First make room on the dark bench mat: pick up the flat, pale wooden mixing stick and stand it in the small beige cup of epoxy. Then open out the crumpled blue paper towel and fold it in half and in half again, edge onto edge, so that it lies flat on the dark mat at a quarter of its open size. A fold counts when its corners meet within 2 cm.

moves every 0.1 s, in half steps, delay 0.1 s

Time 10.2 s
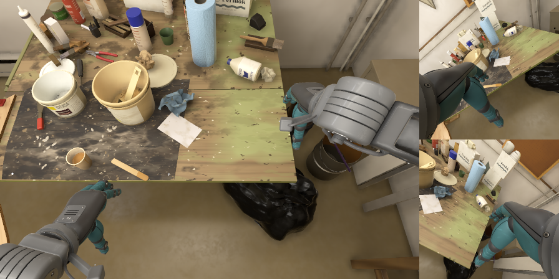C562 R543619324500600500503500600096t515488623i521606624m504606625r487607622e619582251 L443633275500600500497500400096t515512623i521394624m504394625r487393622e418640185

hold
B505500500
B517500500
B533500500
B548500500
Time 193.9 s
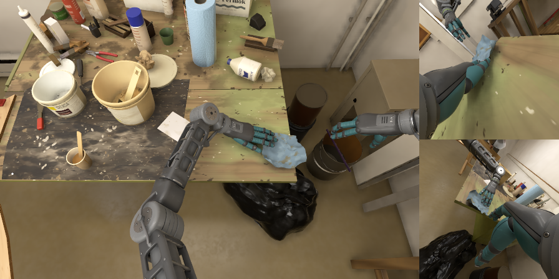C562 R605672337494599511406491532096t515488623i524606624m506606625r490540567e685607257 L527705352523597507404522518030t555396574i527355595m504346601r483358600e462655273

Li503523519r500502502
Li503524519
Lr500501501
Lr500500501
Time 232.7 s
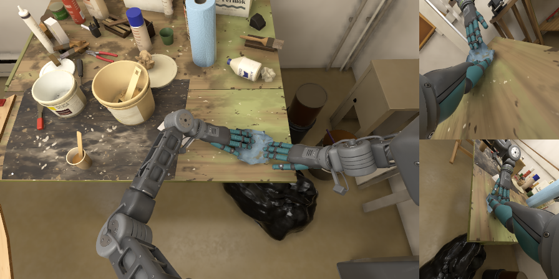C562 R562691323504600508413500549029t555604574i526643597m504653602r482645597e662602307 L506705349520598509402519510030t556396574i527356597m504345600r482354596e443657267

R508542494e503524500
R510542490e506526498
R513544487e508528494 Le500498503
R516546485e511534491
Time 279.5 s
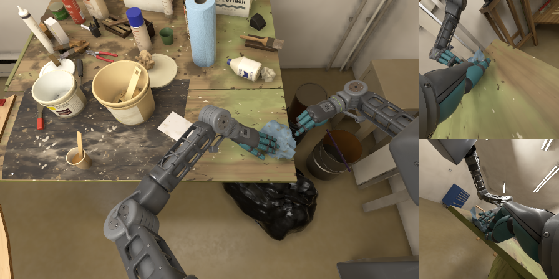C562 R573693356439574472433433469000t512541625i517552626m506543572r490541564e649650302 L525700344502599511401500513030t556396574i527357597m504344599r482355597e447654275

R504502495500502500500t502504499i501496499m500500499r500500499 L488536491498498524500
R514500492500504500500t502498499i500502500m500500501r500500501 L491532492498498520500
R527500489500508500500t502490499i499513501m500500503r500500503 L497526492497500515500
R537498489500512500500t502484499i498519501m500500503 L502518493496500511500
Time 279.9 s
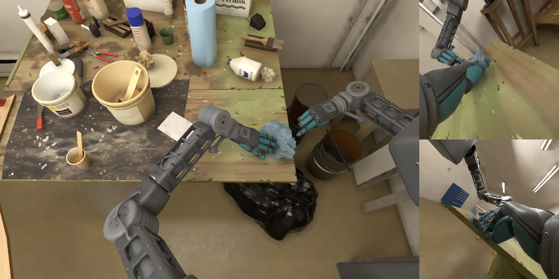C562 R576692355438574474432433470000t514538624i517554626m506543572r490541564e653650300 L526700344504599510401503513028t556396574i526359600m504347602r482355597e447655274

R539498488500512500500t501491500i498511500r500500502 L505516494497500510500i503510509m499529522
R537498486500512500500t500489501i499511499 L509518495497500510500i502509508m499526519
R526500485498510501500 L512522496497502510500i502505504m499525517
R517500486498508501500t500492500i499508499 L518524496497500510500i502502501m499524516
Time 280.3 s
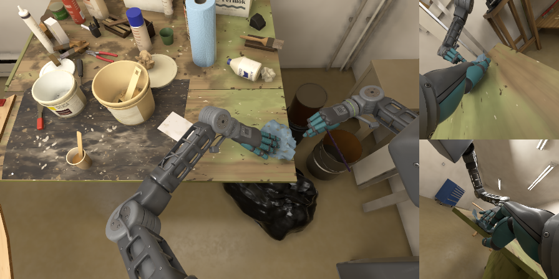C562 R582692353436574479430433475015t514526624i516569626m506543574r490541566e660650295 L528699344508599509401507514020t556396574i527367607m505354610r482355597e448655274

R509502485500506500500t500493500i499506500 L519528495497500510500i502499499
R507502487500506500500i499505500 L519532495i501497498m498518512
R506500485500506500500t501495500i500505500 L514536495497500512500i499492493m499516511
R507500487500506500500 L502542493i498492492m500514510
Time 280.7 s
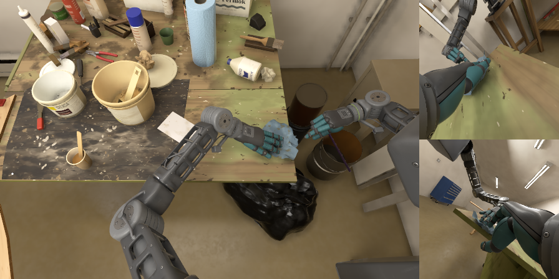C562 R584692351435574481429433479027t514518624i515576626m506543574r490541566e665650291 L532699344512599509402511514020t556396574i529365606m503357611r482355597e450657275

R507500487500506500500t500495500i500504500 L495548494i498493493m501513510
R508502484500506500500t500496500 L491550495i499496496m502514511e502496506
R507500487500506500500i500502500 L492548493i500498498m503513512
R507502487 L492546493m504515514
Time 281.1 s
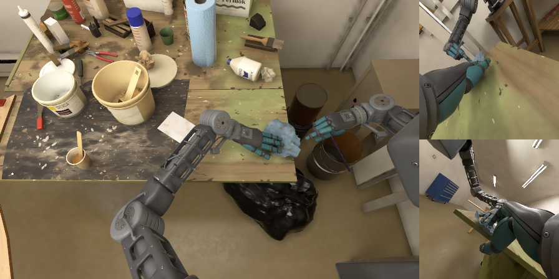C562 R584692348435574485428433482034t515513624i515581626m506543574r490541566e669650287 L531703345514599509402513514030t556396574i527356596m501346601r482355597e450657274

R505500491500504500500 L495542491498500520500i500501501m505517517
Lm505520519
Li500504505m505521521
Lm506523522r500502501
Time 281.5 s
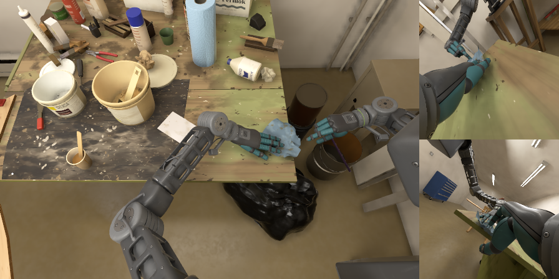C562 R585692347434574486428433483035t515512624i515581626m506543574r490541566e671649285 L530704345515598509402514513033t556396574i527352592m501342596r482354596e450658274

Li500505506
Li500506507m507524523
Li500506507m507525523
R502502496 Li500507508m507526523
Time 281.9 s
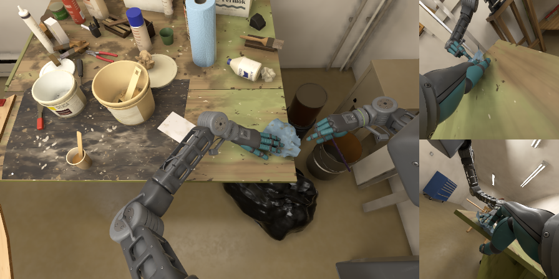C562 R585692348434574486428433483035t515512624i515581626m506543574r490541566e671649285 L530704345515598509402514513033t556396574i527353592m502343597r482355597e450658274

R505502496 Lm507527524
Lm507527523
Li499507508m507528524
Lm508529524
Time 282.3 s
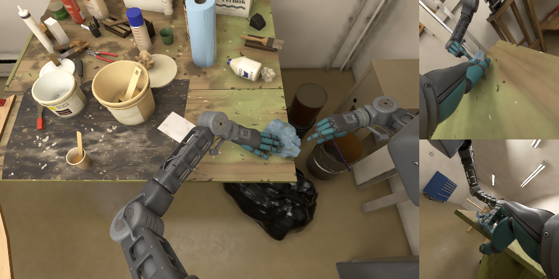C562 R586692348434574486428433483035t515512624i515581626m506543574r490541566e671649285 L530704345515598509402514513032t556396574i528354593m503344598r482355597e450658274

Li499507508
R499502496 Li498508509m508529524
R492502496498498501500 Lm508530524
R482502496 Li498508509m508530525
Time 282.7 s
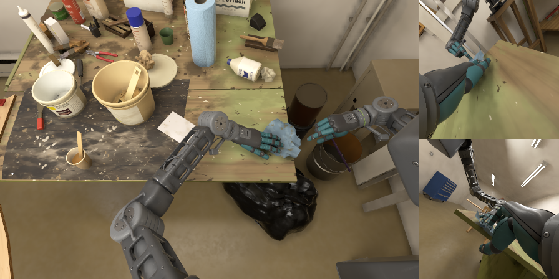C562 R585692348434574486428433483035t515512624i515581626m506543574r490541566e671649285 L530704345516598509402514513031t556396574i528355594m503344599r482355597e450658274

R472504499500496500500 Li497508510m508531525
R466506499 Li497509510
R464506500500496500500
R464506500498496501500 Li497510510
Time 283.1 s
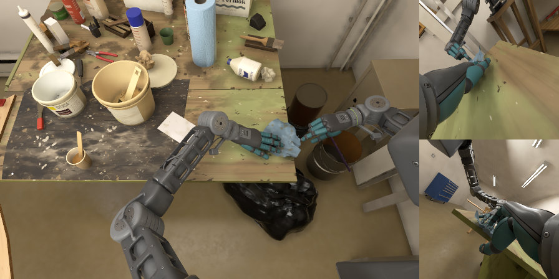C562 R580692348434574484428433482035t515512624i515581626m506543574r490541566e668651287 L531704345516598509402515513031t556396574i528355596m503345600r482355597e450658274

R466506499498496501500 Lm509530524
R469506496498496501500t500506500i500495500 Li496509509
R474506495500496503500 Lm509531523
R476506496498496504500i500495500 Li496509509
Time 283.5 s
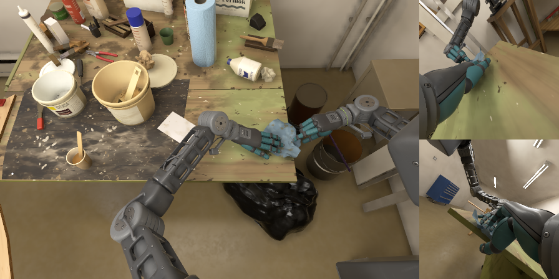C562 R573693349434573482430432480031t515515624i515579626m506543574r490541566e663653290 L531704345516598509402515513030t556396574i528356596m503345600r482355597e450658274

R482504496t500504500i500494500
R490502497500498503500t500504500i500494500 Li496509509m509530523
Ri500494500
R499502496t500504500i500493500
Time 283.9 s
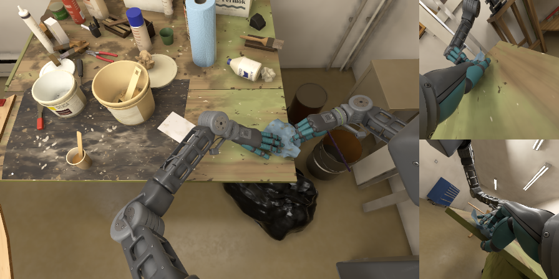C562 R570693349433571480432430479022t515520624i515572626m506543574r490541566e659655292 L531704345516598509402515513030t556396574i527357597m504346601r482355597e450658274

Rt500504500i500493500 Lm510529523
Rt500504500i500493500
Rt500504500i500493500 Li495509509
Rt500505500i501493500 Lm510529523
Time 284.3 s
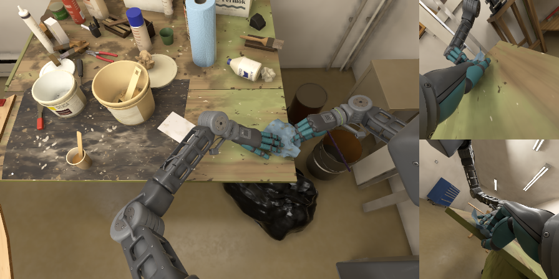C562 R570693349433571480432430479014t515525624i515564626m506543574r490541566e659655292 L531704345516598509402515513030t556396574i527356596m504346601r482355597e450658274

Rt500505500i501493500
Rt500505500i501493500
Rt500505500i501493500 Lm510530523
Rt500505500i501493499
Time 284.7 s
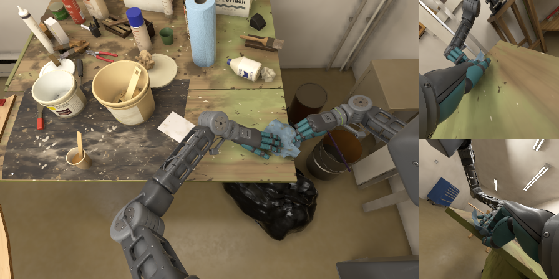C562 R570694349433571480432430479004t515530625i516556626m506543574r490541566e659655292 L531704345516598509402515513030t556396574i527356596m504345600r482355597e450658274

Rt500505500i501492498
Rt500506500
Rt499506500
Rt499507499
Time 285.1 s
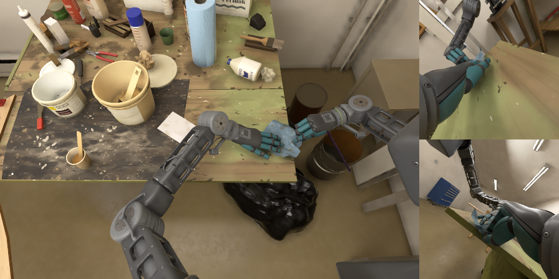C562 R570694349433571480432430479000t515534625i517549625m506543574r490541566e659655292 L531704345516598509402515513030t556396574i527356597m504346601r482355597e450658274

Rt500508499 Lm510531523
Rt500506499i500498500
Rt502519493i503484493m500500499r500500498
Rt504532485i506470484m500500497r500500497
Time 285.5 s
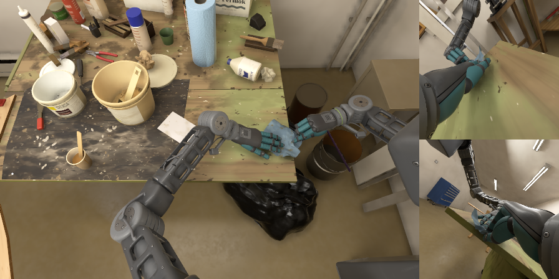C562 R570693349433571480432430479000t515537626i517550625m506543574r490541566e659655292 L531704345516598509402515513030t556396574i526357597m504346601r482355597e450658274

Rt506543476i509462474 Li496509509m510530523
Rt506543477m500500497r500500497
Rm500500497r500500497
Rm500500497
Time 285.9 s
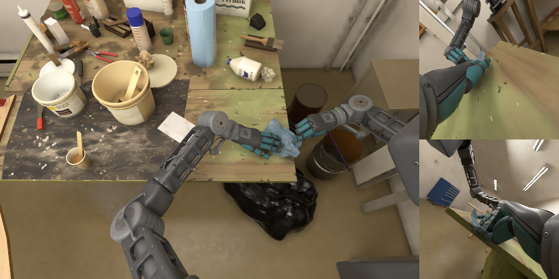C562 R570693349433571480432430479000t515538625i517549625m506543570r490541562e659655292 L531704345516598509402515513030t556396574i526357597m504346601r482355597e450658274

Rm500500497r500500497
Rm500500497 Li497509509
Rm500500497r500501497
Rm500500497
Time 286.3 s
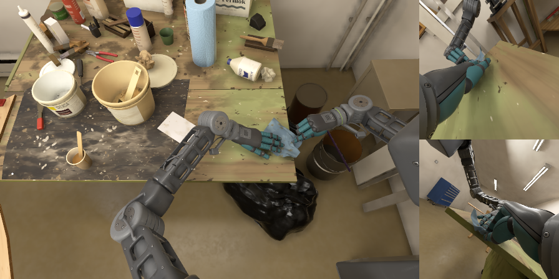C562 R570693349433571480432430479000t515538625i517549625m506544567r490541559e659655292 L531704345516598509402515513030t556396574i526357597m504346601r482355597e450658274

Rr500501498
Rm500501498r500501498 Lm510530523
R498502494
Rm500501499r500501499
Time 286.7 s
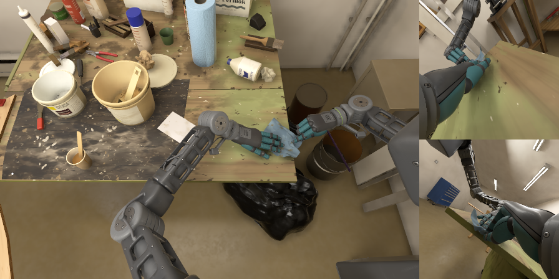C562 R570693349433571480432430479000t515538625i517549625m506544564r490542556e659655292 L531704345516598509402515513030t556396574i527357597m504346601r482355597e450658274

hold
hold
R502502496499500498500
R503498498500498497500
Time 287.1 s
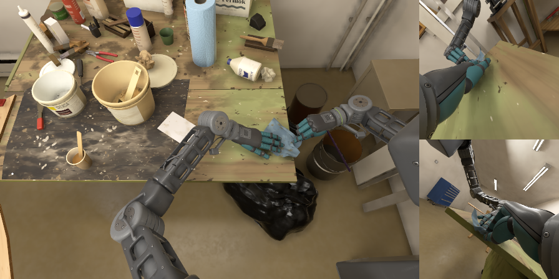C562 R570693349433571480432430479000t515538625i517549625m506545563r490543556e659655292 L531704345516598509402515513030t556396574i527357597m504346601r482355597e450658274

R506494498500496497500
R506490498502496496500
R507492499
R507494499500498497500
